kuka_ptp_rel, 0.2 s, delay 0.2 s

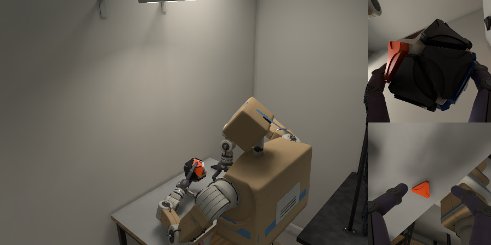R joints 113 24 -106 128 -64 9 -19, 294 -129 97, -1 16 -99, -83 -55 -8, 66, tips 0 -42 146, 0 41 147. L joints 32 4 -27 68 -50 27 -7, 452 -70 156, 20 -94 28, 40 -19 -90, 115, tips 0 66 148, 0 -66 148. Torso joints 466. Base. Camera -529 935 1020, 67 -64 -38, -71 -70 -5

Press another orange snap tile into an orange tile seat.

R: PTP_REL {A1 -2.00, A2 -8.04, A3 -1.04, A4 -5.90, A5 -1.24, A6 -0.47, A7 0.12}
R: GRIP(66.1)
L: PTP_REL {A1 -0.03, A2 -0.20, A3 1.08, A4 -0.66, A5 -1.28, A6 -0.24, A7 3.86}
L: GRIP(100.4)
